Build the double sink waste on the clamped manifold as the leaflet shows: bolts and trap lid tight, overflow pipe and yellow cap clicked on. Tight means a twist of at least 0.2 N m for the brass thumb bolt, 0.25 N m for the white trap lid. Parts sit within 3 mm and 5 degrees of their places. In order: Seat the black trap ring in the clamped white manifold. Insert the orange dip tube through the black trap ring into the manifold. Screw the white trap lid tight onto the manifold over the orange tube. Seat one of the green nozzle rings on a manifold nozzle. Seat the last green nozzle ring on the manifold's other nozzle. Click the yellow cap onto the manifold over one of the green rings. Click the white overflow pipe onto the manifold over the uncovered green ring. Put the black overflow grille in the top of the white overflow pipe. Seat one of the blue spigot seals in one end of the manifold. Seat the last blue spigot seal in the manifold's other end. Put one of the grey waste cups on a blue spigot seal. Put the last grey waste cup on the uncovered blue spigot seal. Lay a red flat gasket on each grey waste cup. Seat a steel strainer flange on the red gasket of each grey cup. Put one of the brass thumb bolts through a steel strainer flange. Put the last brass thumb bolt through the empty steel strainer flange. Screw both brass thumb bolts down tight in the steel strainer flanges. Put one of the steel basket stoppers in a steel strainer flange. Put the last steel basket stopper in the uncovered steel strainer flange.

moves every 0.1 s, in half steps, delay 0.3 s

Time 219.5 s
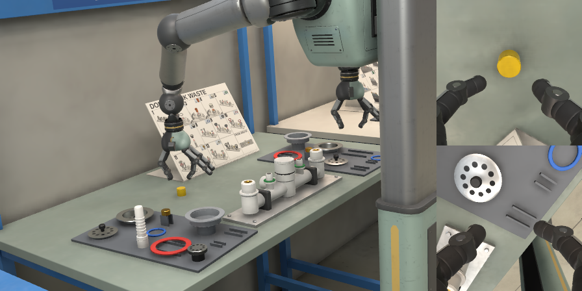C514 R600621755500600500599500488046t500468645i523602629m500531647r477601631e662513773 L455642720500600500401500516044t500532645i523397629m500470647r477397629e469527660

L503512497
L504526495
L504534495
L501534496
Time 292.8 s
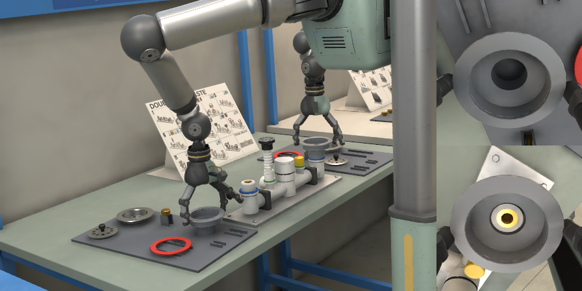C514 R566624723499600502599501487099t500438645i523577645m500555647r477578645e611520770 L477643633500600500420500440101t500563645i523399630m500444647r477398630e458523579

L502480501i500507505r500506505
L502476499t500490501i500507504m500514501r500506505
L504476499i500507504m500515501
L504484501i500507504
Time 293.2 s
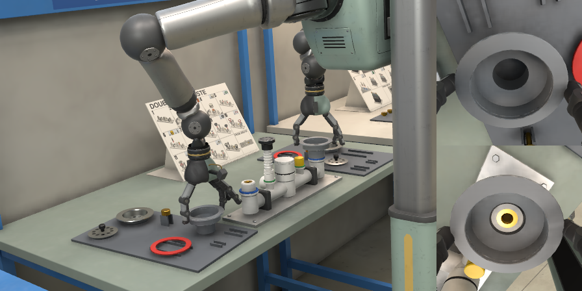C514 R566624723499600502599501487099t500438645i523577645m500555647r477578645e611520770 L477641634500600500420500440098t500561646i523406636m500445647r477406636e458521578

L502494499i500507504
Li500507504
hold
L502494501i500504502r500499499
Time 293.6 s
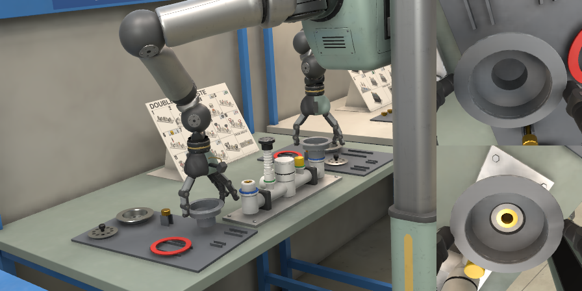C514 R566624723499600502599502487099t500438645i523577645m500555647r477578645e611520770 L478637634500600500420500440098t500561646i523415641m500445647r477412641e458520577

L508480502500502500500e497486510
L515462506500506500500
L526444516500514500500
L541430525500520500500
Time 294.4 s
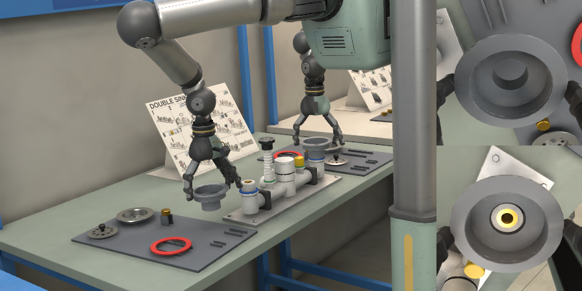C514 R566624723499600502599501487099t500438645i523577645m500555647r477578645e611520770 L484624638500600500413500450098t500561645i523422645m500445647r477416643e457513582

L567444549498540499500e500466598
L569468550498540499500
L560508545500534500500
Rt500509501r500499500 L540544533500524500500
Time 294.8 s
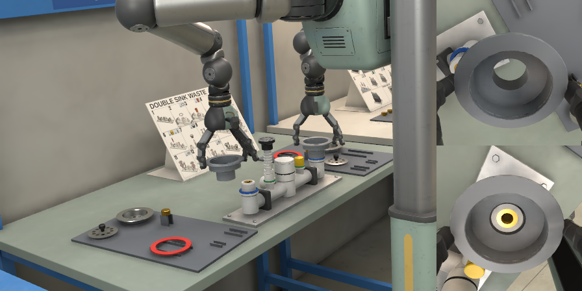C514 R566624723499600502599501487099t500438645i523577645m500555647r477578645e611520770 L497608648500600500403500475098t500561645i523422645m500445647r477416643e455505599

L523552515501512498500
L509542505
L501524498
hold
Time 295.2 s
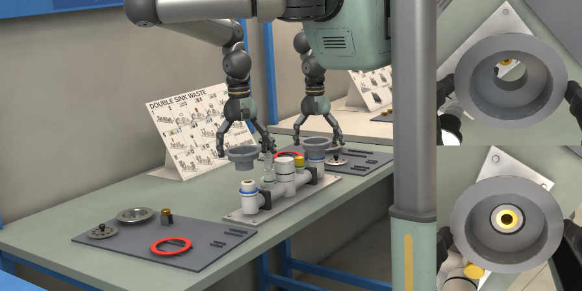C514 R566624723499600501599502487099t500438645i523577645m500555647r477578645e611520770 L508612657500600499400500497098t500561645i523422645m500445647r477416643e457510615

hold
hold
L504502499501500504500
L506508500503500505500
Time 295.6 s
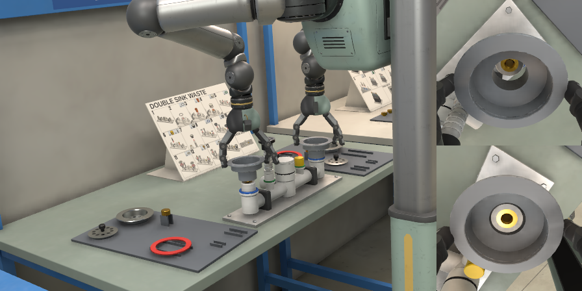C514 R566624723499600502599502487099t500438645i523577645m500555647r477577645e611520771 L508616657500600500400500497098t500561645i523422645m500445647r477416643e457512615

L506512502
L502512501499500502500
L501514498
L501518498
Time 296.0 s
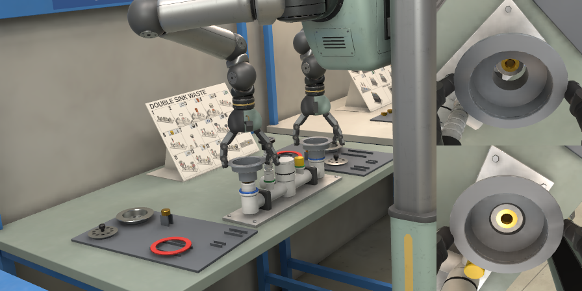C514 R566624723499600502599502487099t500438645i523577645m500555647r477577645e611520771 L509618657498600501400498497098t500561645i523422645m500445647r477416643e458514617

L502518499
L502514499
L503512497e501504502
L503510497e501502502
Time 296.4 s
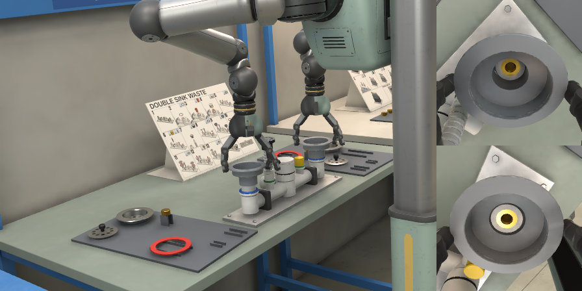C514 R566624723499600502599502487099t500438645i523577645m500555647r477577645e611520771 L508621658497600500400497497098t500561645i523422645m500445647r477416643e459517618

hold
L502500499
hold
hold
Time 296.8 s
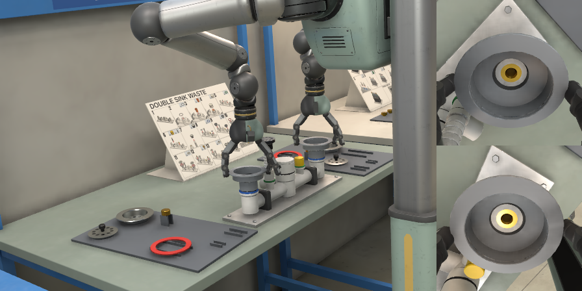C514 R566624723499600502599502487099t500438645i523577645m500555647r477577645e611520770 L509624657497600500400497497098t500561645i523422645m500446647r477416643e459518618

R502496499t500505501m500493501 Lt500495501m500507501r500498499
Rt500499500m500500501 L502496499t500499500m500500501r500499500
R501496498m500501500 Lt500501500m500499500
R501496498
Rt500499500m500500499 Lt500501501m500500499r500501500
Rm500501500 L501496498t500501501i500498499m500499500r500499500
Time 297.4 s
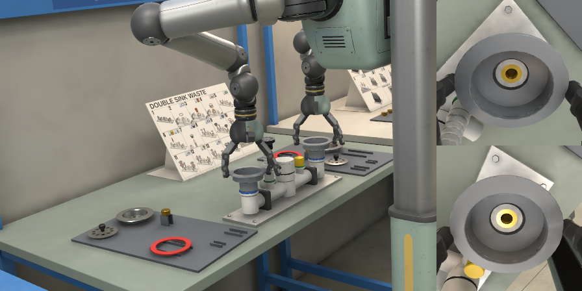C514 R566624723499600502599501487102t500436645i523577645m500556647r477577645e611520771 L509624657497600501400497497101t500562645i523422645m500444647r477415643e459517618

R501494498t500495501i500502499m500505500r500502499 L501494498t500506501i500494497m500493500r500497498
R499490498t500491500i500512494m500512500r500512494 L501492498t500510500i500486492m500487500r500489493
R500472500t500493500i500517491m500510500r500514492 L499478498t500508499i500485491m500490500r500489492
R499450504502504501500i500514492m500506500r500514492 L497464495t500504499i500487491r500490493
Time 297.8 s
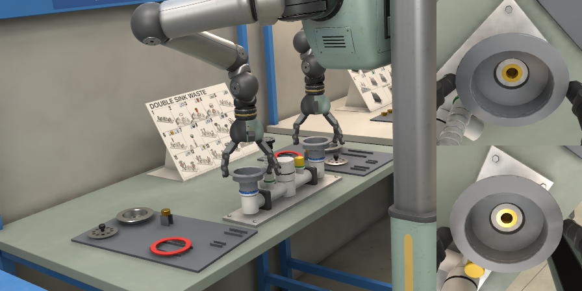C514 R566623723499600502599501487105t500435645i523577645m500558647r477577645e611519771 L509623657497600501400497497104t500564646i523421645m500443647r477415643e459517618

R496430520502522501500t500500499i500513491r500513491 L489456482500496500500t500500499i500489491
R492426535500540500500t500501500i500510492r500510492e521438506 L474454467500490500500t500499500i500492493r500495496
R489446551499558502500t500502500r500508494e527438502 L457466456501484498500t500498500i500494495r500496496
R486474561501570502500r500505496 L444484448501482498500t500498500i500497498r500496496
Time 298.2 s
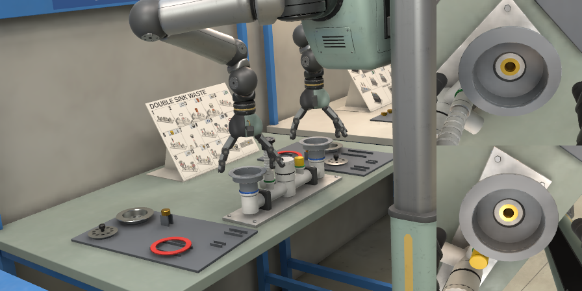C514 R565616724498600502599502484123t500428645i523593637m500568647r477592637e613514771 L508618657498600501400498497123t500572645i523405635m500432647r477406636e458513615

R485496564499574502500i500503497 L440496443501480498500e494488394
R485508564499572504500 L438504442501480498500e502490394
R486518569501574504500r500502498 L438514442500480500500
R486522569501574504500 L440520443500480500500
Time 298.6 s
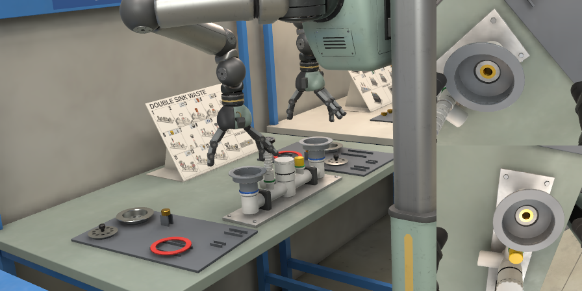C514 R563606736498600503581503442121t500430645i523600632m500568647r477602629e620506772 L498612647499600501401499485121t500570645i523398629m500432647r477404634e455508594

R484528566501574504500 L439520444500480500500
R487534565501574504500 L437522446500480500500
R486538567500574506500i500504497 L439526444501482498500
R486540569500572506500 L443530447501482498500
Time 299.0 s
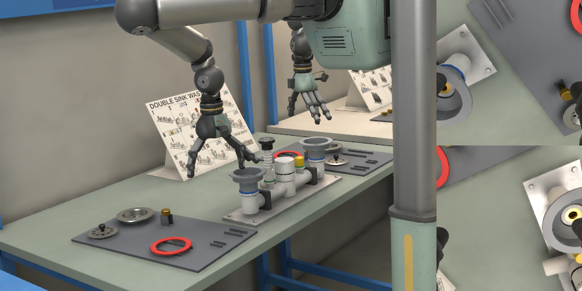C514 R559610752497600504537505407120t500430645i523600631m500568647r477601631e624509772 L484615635499600501405500470121t500570645i523398629m500432647r477404634e458509573

R488542567498572506500i500502498 L446534451500482500500
R489544566498572506500 L450536452500482500500
R489546566500572506500 L451540454500482500500
R491550566500572506500 L452546457500484500500
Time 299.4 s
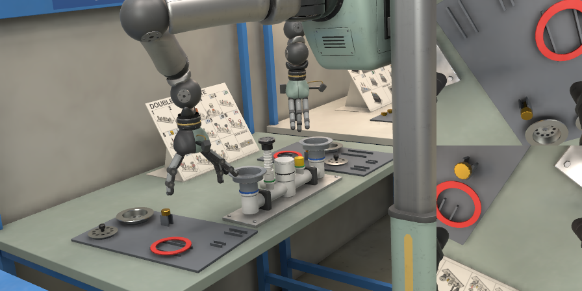C514 R556619767496600505482504402120t500430645i523603629m500568647r477601631e623515771 L471622624501600501410501457121t500570645i523398629m500432647r477404634e464512559

R488554567498570508500 L457552462500486500500
R484558566498568508500 L463554470500488500500
R487552552500554506500 L476546482500492500500
R491544537501536504500 L488536490
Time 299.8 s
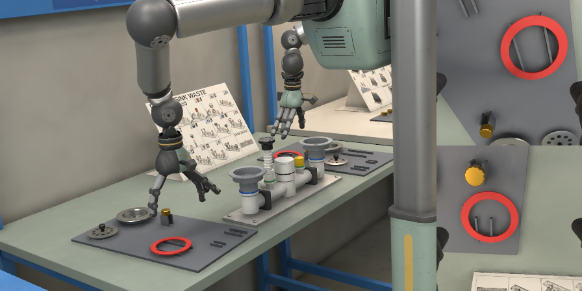C514 R553630782495600506432501427120t500430645i523603629m500568647r477601631e619522771 L459632614501600501416502445121t500570645i523398629m500432647r477404634e466515554

R497524518501518502500e478512496 L498520493
R503506503 L503504497
hold
R505498497500500500500
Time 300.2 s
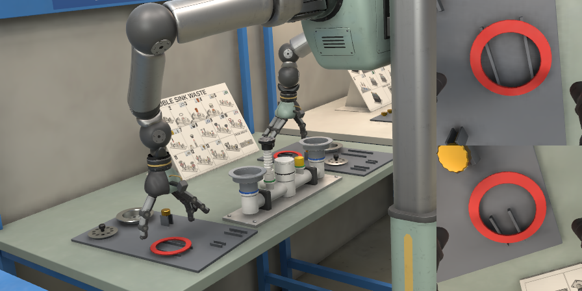C514 R550641792494600507411498455120t500430645i523603629m500568647r477601631e614528769 L454641610502600501419502441121t500570645i523398629m500432647r477404634e465517556

R502502499t500502500m500499500r500502498 L502500501t500499500m500502500r500494495
R502514501t500502501m500497501r500501499 L502512499m500503501
R502528501t500506501i500496503m500491502r500499500 L506524495t500495501i500502502m500508502r500496497
R502536501t500501500i500499500m500501500r500502498 L506534495t500498500i500499500m500501500r500497497
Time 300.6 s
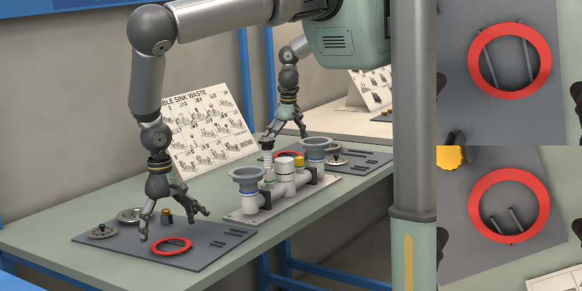C514 R550641792494600507410498456120t500430645i523603629m500568647r477601631e614528769 L455642610501600501419502441121t500570645i523398629m500432647r477403634e465517556

R500536500t500503501i500500501m500497501r500502498 L503536497t500498501i500501500m500503501r500499499e499528512
R500530500t500498499i500503498m500503498r500504496 L502530499t500501499i500499499m500497498r500498498
R499518502t500501500i500501500m500497500r500503497 L502520499t500499500i500499499m500502500r500500499
R502508501t500505501i500496504m500492501r500501499 L502508501t500495501i500500499m500508501r500504503
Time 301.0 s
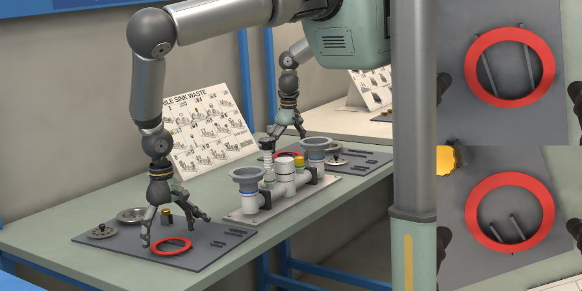C514 R550648793494600507410498456113t500434646i523600631m500565648r477599633e611532768 L455648610502600501419502442113t500567646i523398630m500436648r477399630e465521559

R502502499t500499499i500499500m500502499r500504496 Lt500500499i500497497m500498499r500499499
Rt500498499i500501499m500504499r500504496 L502498501m500496499r500498499
Rr500504496 Li500496496
Ri500504496 Li500496496
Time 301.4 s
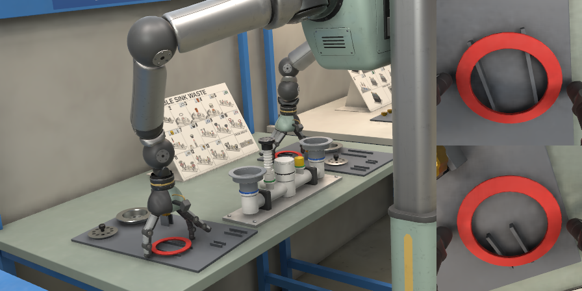C514 R549652793494600507410498456107t500435646i523601631m500560648r477598634e609534767 L455652610502600501419502441108t500565646i523401633m500440648r477400631e465523560

Ri500503497 Lt500501500
R500502500t500505500i500502498m500497500r500505495 L502502501t500495500i500496496m500503500
R498508499t500506500m500493500 L502506501t500494500m500505500
R498508499t500507500m500490500 L502504501
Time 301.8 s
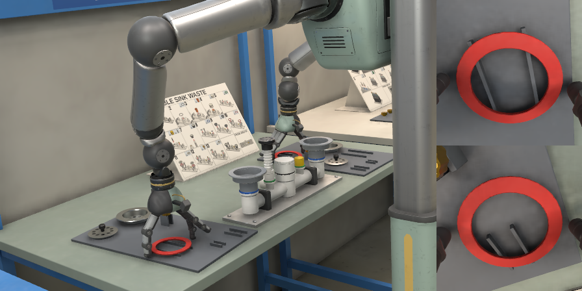C514 R549652793494600507410498456115t500433645i523600631m500566647r477597634e609534767 L455652610501600501419502441115t500567645i523401633m500435647r477397629e465523560

Rt500504501m500496500 L502502501m500505500
Rt500504501m500496500 Lt500498500i500496496m500505500
Rt500505501m500497500 Lt500497500
Lt500496500m500502500
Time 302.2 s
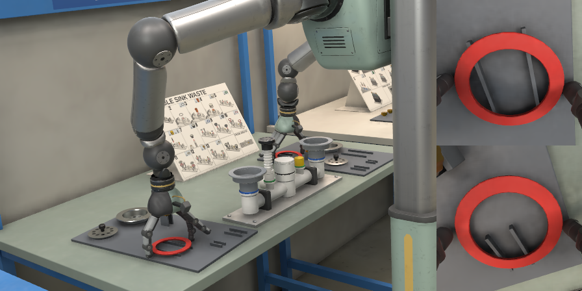C514 R549653793495600508410499456104t500435644i523600631m500558647r477598633e608535767 L455653610501600501419502441105t500562645i523402633m500440647r477397629e464524561

R502504499t500507501 Lt500498501m500504501
Lt500496502i500499499m500508501r500503503
Rt500507500 Li500501501r500506505
R501502498m500499500 L502496501t500494501i500502502r500507505
R499498496t500504501i500502498m500494501r500504496 L500494500i500502501r500505504
R499492496t500505502i500499501m500491501r500501499 L501488498i500502501r500506505
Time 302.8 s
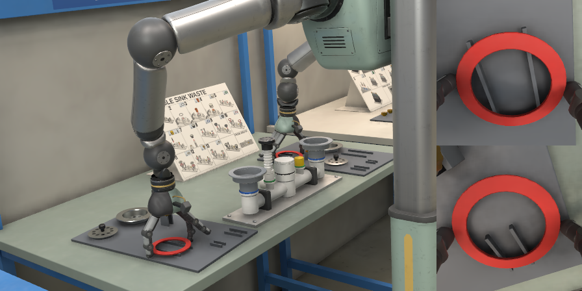C514 R549653793495600508410499456102t500437644i523600631m500557647r477598633e608535767 L455653610501600501419501441100t500562645i523403634m500444647r477399630e464524561

R501486498i500497503r500499501 L502482499i500502501m500507500r500507505
R502480499499500502500t500506501i500496503r500498501 L502478499i500505503r500504503
R502476501i500496503r500499501 L502472499i500506504r500501500
R502480501i500497502r500499501 L502476501i500506504r500501500
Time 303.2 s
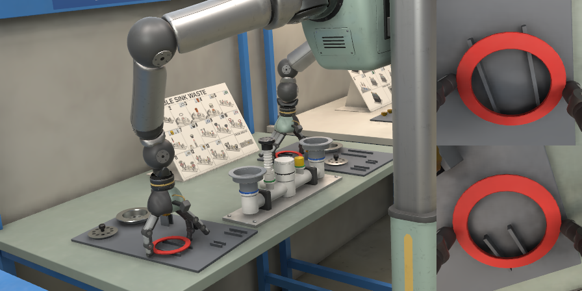C514 R549652793494600507410498456099t500438645i523599633m500555647r477597634e609534767 L455651610501600501419502441099t500560645i523406636m500444647r477406636e465523559

Ri500496503r500496503 Lt500496501i500503502m500507501
Ri500496503r500498501 Lt500497500i500501500m500506501r500502501
R501498498 Li500498499m500505501r500499500
Rr500499501 Lt500498500i500496498r500498499
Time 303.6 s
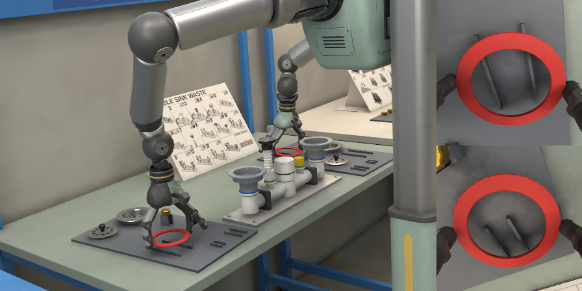C514 R549648793494600507410497456099t500439645i523594636m500555647r477595636e610532768 L455647610501600501419502441099t500560645i523412640m500444646r477410639e465521557

R505486497r500496502 L502486499t500497501i500496498
R506470495 L504466501t500496501i500499499m500507501
R508446488r500499501 L510444509500502500500i500500499r500501500
R512424474r500498501e530456513 L523424519500506500500t500494501i500501500m500508501r500502501
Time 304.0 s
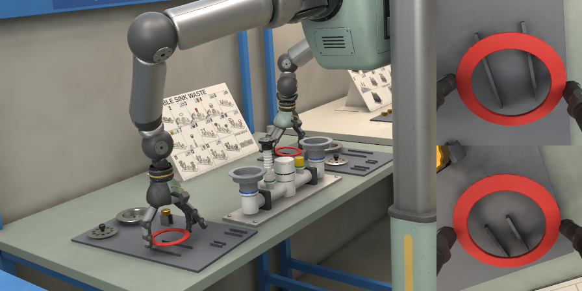C514 R549648793494600507410497456099t500439645i523591639m500555647r477593637e611531768 L455646610502600501419502442099t500561645i523409639m500444647r477409638e465521557

R517414455498502499500 L538414528499512502500i500503502r500503502
R519414437497502497500r500500499 L550420534499516502500
R518426424r500499500 L562432544498518499500i500503502r500502501e484482525
R517436413497500497500 L570444558498522499500e472486552
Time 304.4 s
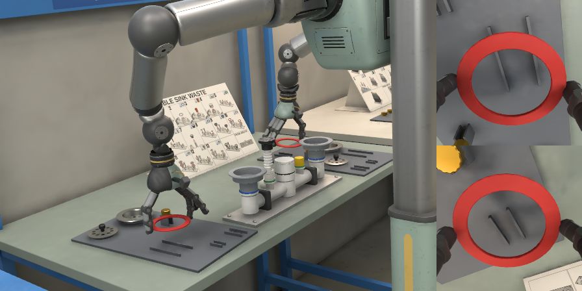C514 R550635789494600507410497456099t500439645i523591639m500555647r477589640e619523770 L458633614501600502417502444099t500561645i523410638m500444647r477411639e467516553

R518450405495502496500 L576456568500526500500e467492569
R519464401495502496500 L580468570500526500500
R524476399495502496500 L578474569498524499500
R524482390e489494501 L575480570498526499500
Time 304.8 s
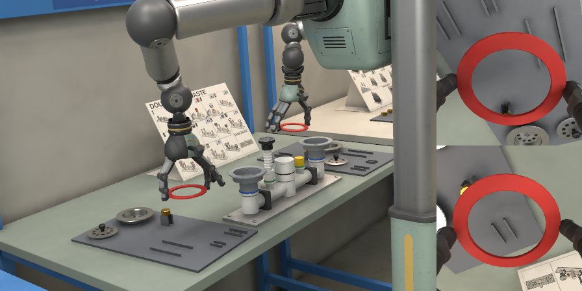C514 R554619771495600505410498457099t500439645i523591639m500555647r477587640e625518771 L472619624500600501409501458099t500561645i523413640m500444647r477413640e463513561

R526488393497502497500e472484502 L574486568500526500500
R526490393495502496500e460482501 L582492568500528500500
R526496397495502496500e454486501 L585500565500526500500e495498636
R528506404497502497500e454500499 L582510562500524500500e505498637
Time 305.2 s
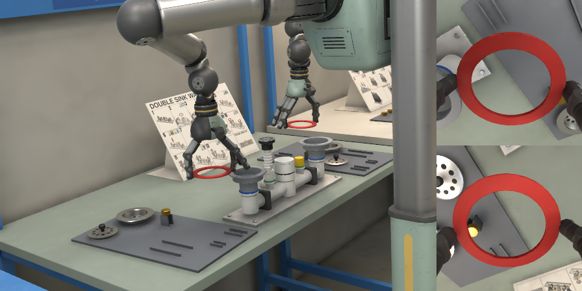C514 R559614749497600503409498458099t500439645i523591639m500555647r477587640e623516771 L488614640500600500403500476099t500561645i523413640m500444647r477413640e456513584

R524518426497500497500 L565522548500520500500e514510608
R509530461 L536530527500510500500e510520557
R501528484 L512526508502504501500
L502512499
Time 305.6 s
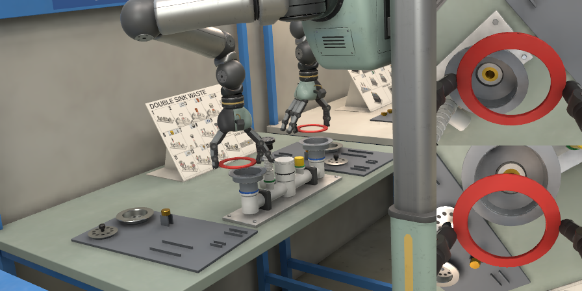C514 R564615728499600501409500460099t500439645i523591639m500555647r477587640e615516771 L506615654500600500400500495099t500561645i523413640m500444647r477413640e457514612

R499500498
hold
hold
R500502494 L501502504
